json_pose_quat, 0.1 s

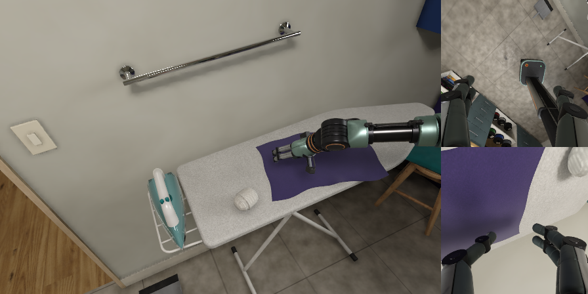R 462 -494 966, 57 -27 -78, 74 59 34, 60, tips 0 -39 146, 12 38 146, -12 38 147. L 314 326 1340, 0 0 -100, 0 -100 0, 126, tips 0 75 145, 12 -74 147, -12 -74 147. Camera 352 158 1635, 36 -64 -68, -92 -39 -11
{"right": {"position": [0.462, -0.494, 0.966], "rotation": [0.333, 0.454, 0.826, 0.020], "gripper": 0.060, "thumb": [0.000, -0.039, 0.146], "index": [0.012, 0.038, 0.146], "middle": [-0.012, 0.038, 0.147]}, "left": {"position": [0.314, 0.326, 1.340], "rotation": [0.000, -1.000, 0.000, 0.001], "gripper": 0.126, "thumb": [0.000, 0.075, 0.145], "index": [0.012, -0.074, 0.147], "middle": [-0.012, -0.074, 0.147]}}

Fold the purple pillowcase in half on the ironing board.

{"right": {"position": [0.450, -0.499, 0.945], "rotation": [0.239, 0.453, 0.859, -0.018]}, "left": {"rotation": [0.000, -1.000, 0.000, 0.000]}}
